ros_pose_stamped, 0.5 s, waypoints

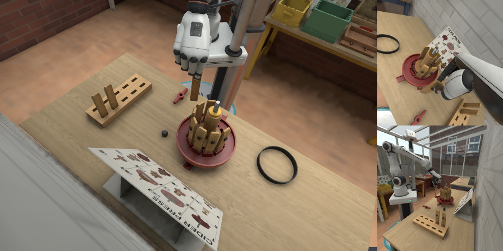R 206 425 285, -4 -6 -100, 31 95 -7, 0, tips 21 51 176, 23 78 177, 9 64 89, -15 61 80, -32 60 72. Base. Camera 383 941 783, -18 -51 -84, -98 20 8
pose: {position: {x: 0.2058, y: 0.4252, z: 0.2850}, orientation: {x: -0.156, y: -0.987, z: 0.031, w: 0.016}}
gripper: {position: 0.0000}
thumb: {thumb_x: 0.0213, thumb_y: 0.0507, thumb_z: 0.1760}
index: {index_x: 0.0230, index_y: 0.0784, index_z: 0.1775}
middle: {middle_x: 0.0094, middle_y: 0.0641, middle_z: 0.0890}
ring: {ring_x: -0.0148, ring_y: 0.0610, ring_z: 0.0797}
little: {little_x: -0.0316, little_y: 0.0598, little_z: 0.0722}
base: {forward: 0.0000, left: 0.0000, turn_left: 0.000}

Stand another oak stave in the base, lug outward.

pose: {position: {x: 0.1205, y: 0.4939, z: 0.2916}, orientation: {x: -0.355, y: -0.935, z: 0.010, w: 0.013}}
thumb: {thumb_x: 0.0233, thumb_y: 0.0644, thumb_z: 0.1719}
index: {index_x: 0.0249, index_y: 0.0661, index_z: 0.1729}
middle: {middle_x: 0.0093, middle_y: 0.0641, middle_z: 0.0888}
ring: {ring_x: -0.0151, ring_y: 0.0615, ring_z: 0.0793}
little: {little_x: -0.0310, little_y: 0.0598, little_z: 0.0723}
base: {forward: -0.0001, left: 0.0000, turn_left: 0.000}
